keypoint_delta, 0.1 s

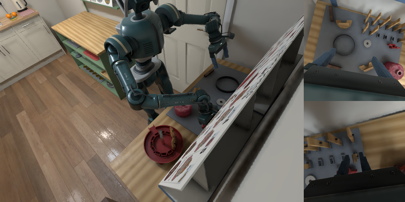R 201 769 411, 30 91 -29, -70 0 -72, 29. L 320 637 786, 30 91 -30, -70 0 -71, 110. Base. Camera 1701, -13 76 63, 99 16 0

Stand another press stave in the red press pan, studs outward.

R502505498501501500501501500 L500500500 B500500500
